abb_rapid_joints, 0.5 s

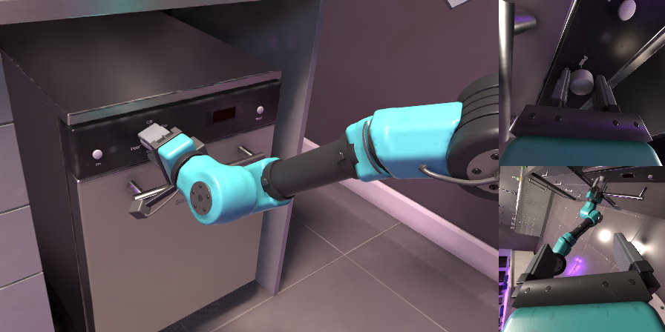R joints 15 27 131 120 39 49, 519 -178 951, 71 56 -43, 20 -75 -63, 94. L joints 0 107 26 -44 -41 -57, 949 37 646, 87 -49 -1, 17 30 94, 39. Camera 578 670 1056, 25 -82 -52, -94 -34 9
T_ROB_R: MoveAbsJ [15.0,27.0,131.0,120.3,39.1,48.7], vmax, fine, tool0;
T_ROB_R: g_MoveTo 94.0;
T_ROB_L: MoveAbsJ [-0.2,107.3,26.1,-43.7,-41.1,-57.1], vmax, fine, tool0;
T_ROB_L: g_MoveTo 38.8;

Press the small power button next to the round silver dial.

T_ROB_L: MoveAbsJ [-0.2,106.3,28.2,-43.9,-41.3,-57.0], vmax, fine, tool0;
T_ROB_L: g_MoveTo 93.9;
